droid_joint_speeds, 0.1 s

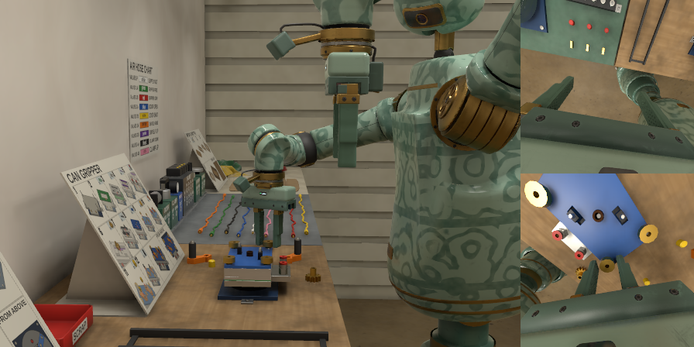R joints 74 27 -79 112 -149 120 156, 402 -78 91, 0 1 -100, 90 -43 0, 32. L joints 28 142 -20 128 160 -84 35, 275 413 325, 0 0 -100, 0 -100 0, 110. Torso joints 354. Base. Camera 324 1140 384, 8 -99 -12, -100 -8 0

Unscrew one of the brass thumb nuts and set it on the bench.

[-0.02, 0.01, 0.03, -0.03, 0.02, -0.01, 0.04, 0.71, 0.00, 0.00, 0.01, 0.00, 0.00, 0.00, 0.00, 0.00, 0.000, 0.000, 0.000, 0.00]
